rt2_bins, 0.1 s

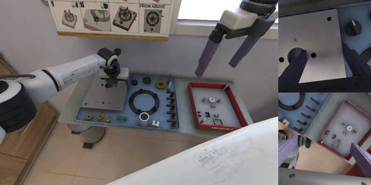R 347 -372 285, 0 0 -100, 0 -100 0, 128. L 607 -83 27, 28 -15 -95, -44 -90 1, 81. Base. Head -20 52. Camera 141 -26 550, 58 -21 -79, -34 -94 0

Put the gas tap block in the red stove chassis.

0 128 128 128 128 128 128 0 127 128 130 128 128 128 113 128 128 128 128 128
